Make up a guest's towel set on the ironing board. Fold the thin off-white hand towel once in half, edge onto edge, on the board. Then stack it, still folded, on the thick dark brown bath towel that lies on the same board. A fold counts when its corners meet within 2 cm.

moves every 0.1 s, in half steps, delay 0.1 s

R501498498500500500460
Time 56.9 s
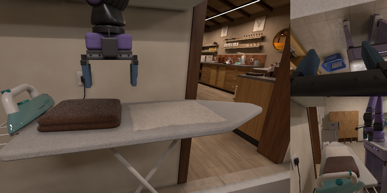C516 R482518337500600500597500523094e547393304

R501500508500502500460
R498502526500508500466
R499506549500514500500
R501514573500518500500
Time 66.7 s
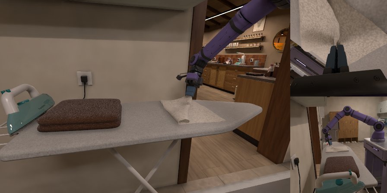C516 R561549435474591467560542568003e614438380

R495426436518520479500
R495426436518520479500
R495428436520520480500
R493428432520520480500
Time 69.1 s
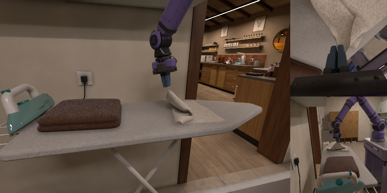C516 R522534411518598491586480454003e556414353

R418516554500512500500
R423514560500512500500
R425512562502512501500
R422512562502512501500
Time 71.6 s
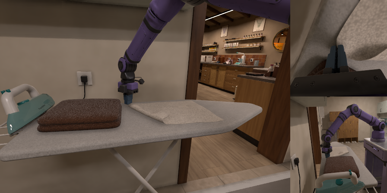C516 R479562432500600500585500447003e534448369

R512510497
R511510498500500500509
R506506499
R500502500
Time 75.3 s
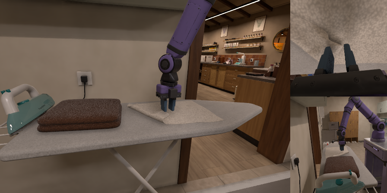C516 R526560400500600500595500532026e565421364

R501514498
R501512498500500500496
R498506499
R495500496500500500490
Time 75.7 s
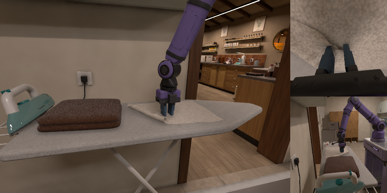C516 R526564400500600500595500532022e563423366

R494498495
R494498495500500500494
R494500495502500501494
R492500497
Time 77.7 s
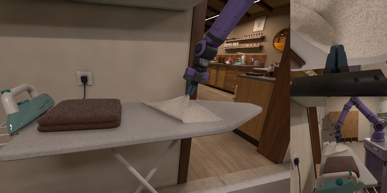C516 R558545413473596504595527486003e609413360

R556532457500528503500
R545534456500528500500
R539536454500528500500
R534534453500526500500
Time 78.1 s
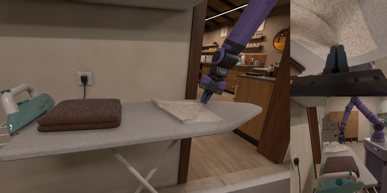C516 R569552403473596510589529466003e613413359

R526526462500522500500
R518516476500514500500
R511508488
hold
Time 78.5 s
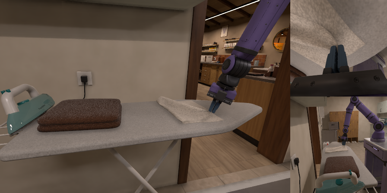C516 R575558397474596514584529454003e615414360

hold
hold
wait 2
R497498498
hold
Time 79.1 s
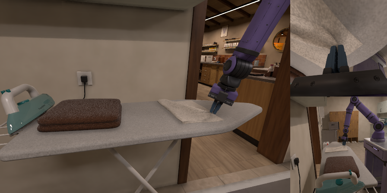C516 R575558397474596514584529454003e615414360

hold
hold
R505502494498502496500
R512506491496504492500
R518510489495504489500
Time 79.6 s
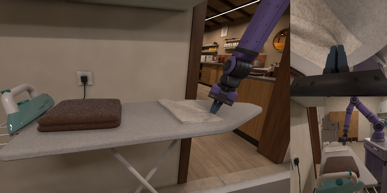C516 R575559396476596513584527453003e611414361

R524512488494504488500
R525512486492504487500
R523512485492502487500
R519510487495502489500
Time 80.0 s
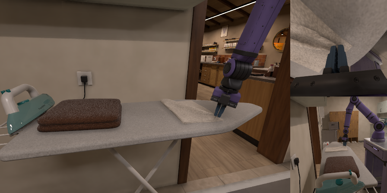C516 R581562393486599508585516449003e603413362

R515508489496502492509
R512504491494502491500
R508500493494502491500
R504500495496500492500
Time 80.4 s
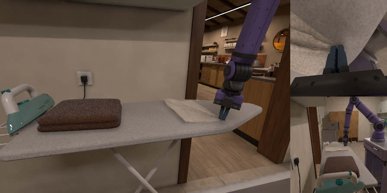C516 R584564392492600505585509447003e597413362

R506500495496500492500
R509500492496500492500
R513498489496500495500
R514498488496500495500
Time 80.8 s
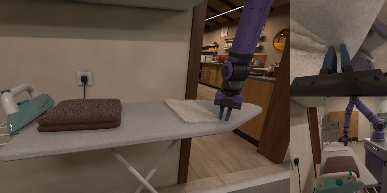C516 R585564391497600502585503447012e592413362

R514496491496498495500
R510486493498494496500
R508476493501490498534
R501466498500486500500
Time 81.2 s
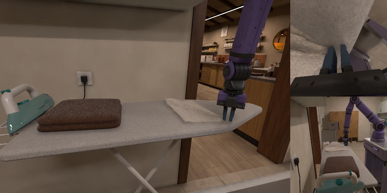C516 R588562389500600500586500450012e591411360

R494464508500482500500
R486468522500476500500
R477474531500472500500
R470478540500468500500
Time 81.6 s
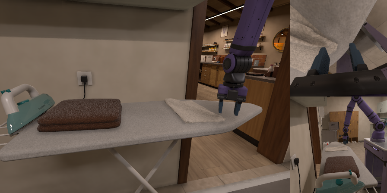C516 R586555392500600500593500464046e591408356

R464478546500466500500
R462478549500464500500
R462478549500464500500
R464480546502464501500
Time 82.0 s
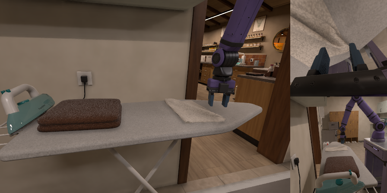C516 R579551403500600500600500490046e590408357

R462482544502464501500
R461484546500464500500
R462486549500464500500
R466488547502464501500
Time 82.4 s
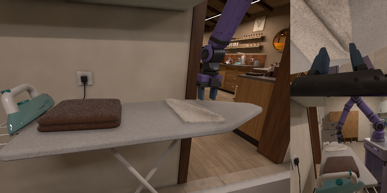C516 R570547413500600500598500518046e590411360

R468494544502464501500e508522523
R468496544500464500500e505524526
R466498542500466500500e503526527
R469498542502466501500e503528527
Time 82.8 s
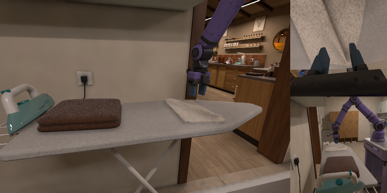C516 R563546424500600500590500544046e591416365

R472502541500464500500e503530527
R472504541501464498500e501532528
R468506541502464501500
R469506542502466501500
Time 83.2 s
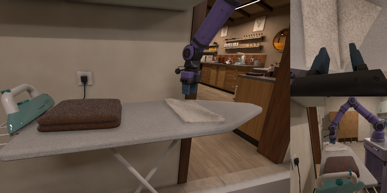C516 R557547434500600500574500567046e592423371

R471506543500466500500
R473506537500468500500
R479506532502472501500
R483504523502480501500
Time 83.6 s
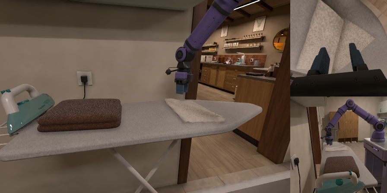C516 R551549443500600500555500584046e592431377

R489504515501486498500
R494500505
hold
R501498498
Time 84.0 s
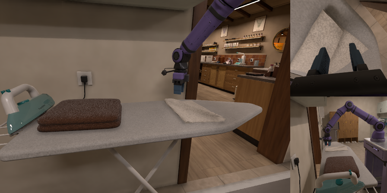C516 R548550446500600500547500588046e591433379

hold
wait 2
R502498487500506500460
R505498474500514500460
R510496460500522500460
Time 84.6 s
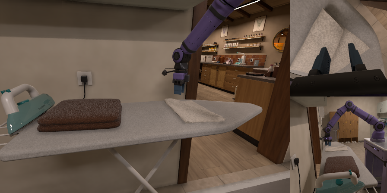C516 R549550443500600500552500586021e591431377

R514496448500528500480
R515498439500532500500
R516500435500534500500
R517498430500536500500
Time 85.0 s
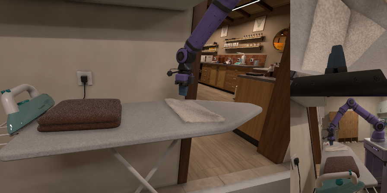C516 R552550431500600500571500571000e589423371

R515498432500538500500
R515502432500538500500
R513506432500536500500
R512512439500534500500
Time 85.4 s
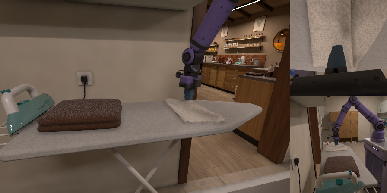C516 R556551416500600501588500548000e585416364

R513518445500530500500
R515530449500526500500
R516540452500524500500
R510538465500518500500
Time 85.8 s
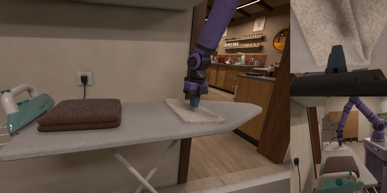C516 R559558405500600501596500528000e581415363

R507528478500512500500
R504522488
R498518496
R487512498
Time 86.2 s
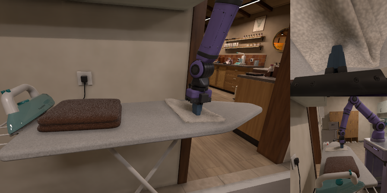C516 R559564402500600501597500523000e578418365

R475506497
R466502495
R462498494
R463498493
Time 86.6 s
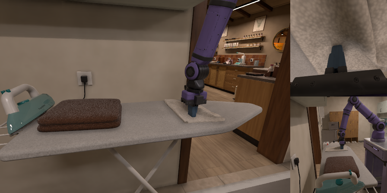C516 R553565402500600501597500523000e573419365

R466500492
R466500492
R463500493
R462498492
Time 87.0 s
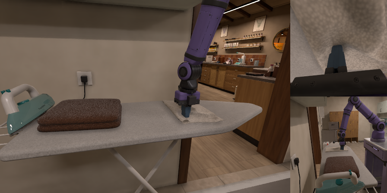C516 R545565400500600501597500523000e567420364

R460496490
R460498493
R462498494
R468490496
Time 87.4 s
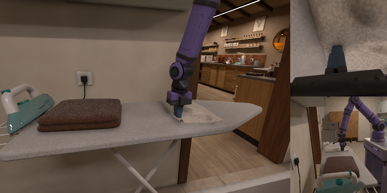C516 R536565399500600501597500523000e562420363

R475480497500498500500
R489464502500494500500e518482489
R501450508500490500500e534474488
R513448522500484500500e542476491
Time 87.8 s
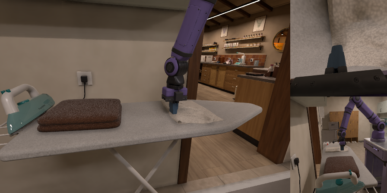C516 R533558400500600500596499527000e564417360

R520454537500476500500e547484500
R529460556500468500500e553496512
R535464570499464502500e556506521
R540474581500464500500e556518531
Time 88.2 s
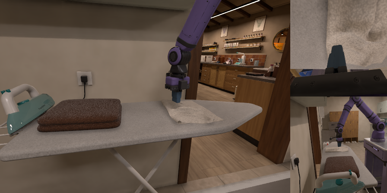C516 R539549412500600500588500548000e575415362

R543488586500464500500e553530539
R542504581500466500500e546538542
R540512574500470500500
R530512557500478500500
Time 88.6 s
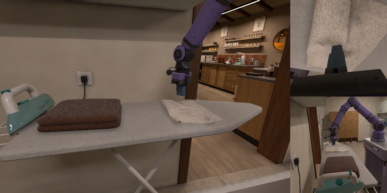C516 R548549430500600500572500569000e586423371

R522508538502486501500
R508502516
hold
R498498499501500498500
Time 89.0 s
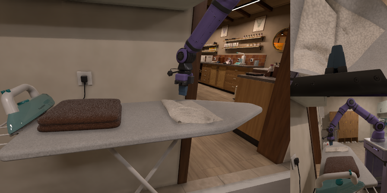C516 R551550436499600500568500574000e589426373

hold
R500498497
R502504497500506500500
R504510495500512500500
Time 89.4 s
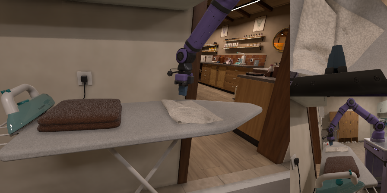C516 R552551436500600500569500573000e589426373

R504518495500518500500
R506522495500522500500
R506524495500524500500
R506524495500524500500
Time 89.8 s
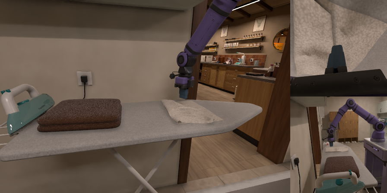C516 R553556435500600500579500561000e586428375

R505528496500518500500
R502532497500512500500
R502528497
R501520498502502501500
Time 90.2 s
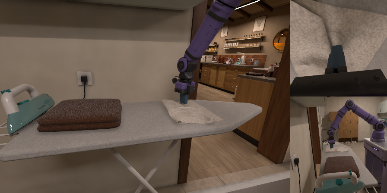C516 R554563435500600500585500553000e584431377

R503512500502502501500
R508508503500504500500
R514502508500508500500
R518498513500510500500
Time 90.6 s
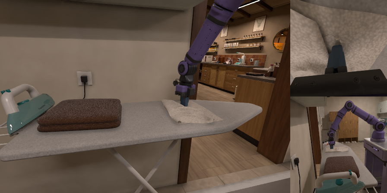C516 R555565436500600500587500549000e585433378

R521500515500510500500
R521500515500510500500
R522498514501510498500
R519498514501510498500
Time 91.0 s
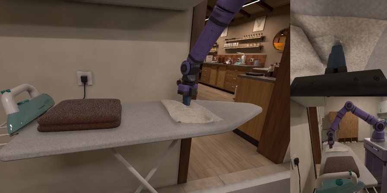C516 R560565440500600500590500543000e587434379

R519496514500512500500
R521496515500512500500
R519498514500510500500
R518498516500510500500
